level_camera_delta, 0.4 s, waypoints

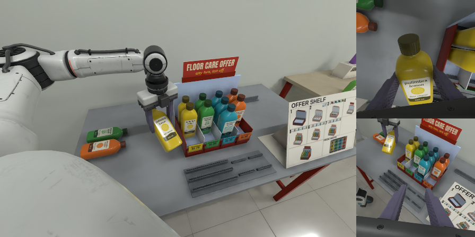R 438 180 220, -55 67 49, 67 0 74, 44. L -69 395 400, -2 100 3, 80 0 60, 70. Base. Head 36 42. Camera 594, 0 67 74, 100 0 0

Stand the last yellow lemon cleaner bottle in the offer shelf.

R500500500 L544463482545512529490 B500500500 E500500
